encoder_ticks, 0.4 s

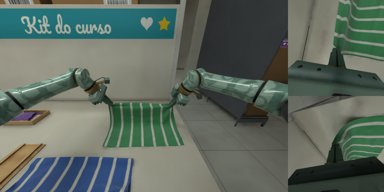R joints 122 28 -104 64 -90 71 -81, 740 -158 921, 35 34 -87, -93 0 -38, 2. L joints 115 35 -88 64 -98 79 90, 736 195 933, 35 -42 -84, -92 0 -38, 2. Torso joints 158. Base. Head 0 26. Camera 246 0 1220, 90 0 -44, 0 -100 0
3439,2372,866,2773,1028,2858,1121,2,3356,2446,1044,2778,937,2950,3076,2,158,0,0,2048,2048,2343

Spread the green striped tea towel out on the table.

3474,2436,839,2916,1012,2825,1208,0,3359,2528,1046,2941,911,2929,3170,0,159,0,0,2048,2048,2344
